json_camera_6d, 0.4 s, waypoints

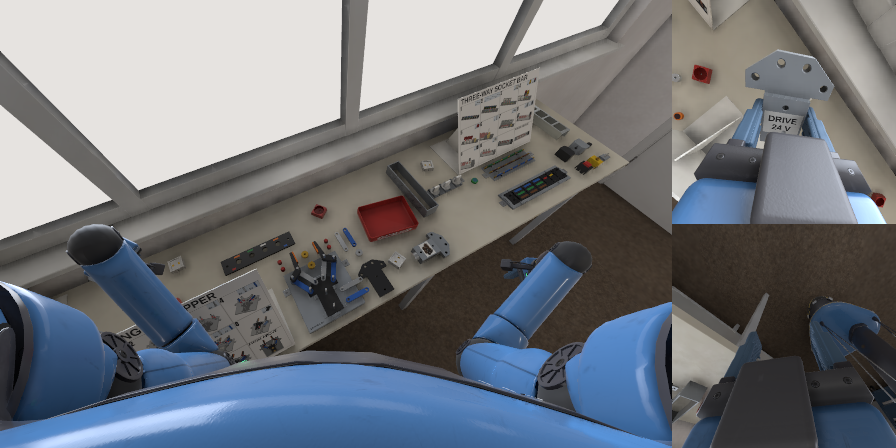R 522 192 807, 0 52 86, -7 85 -52, 72. L -520 112 678, -42 33 84, 34 -80 49, 56. Base. Camera 886, 0 -51 -86
{"right": {"position": [0.522, 0.192, 0.807], "rotation": [0.997, 0.062, -0.036, -0.072, 0.854, -0.516], "gripper": 0.072}, "left": {"position": [-0.520, 0.112, 0.678], "rotation": [-0.840, -0.493, -0.228, 0.340, -0.805, 0.487], "gripper": 0.056}, "base": [0.000, 0.000, 0.000]}

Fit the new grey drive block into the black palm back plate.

{"right": {"position": [0.522, 0.192, 0.807], "rotation": [0.997, 0.063, -0.035, -0.072, 0.854, -0.515], "gripper": 0.072}, "left": {"position": [-0.388, 0.080, 0.729], "rotation": [-0.850, -0.448, -0.277, 0.274, -0.825, 0.494], "gripper": 0.046}, "base": [0.000, 0.000, 0.000]}
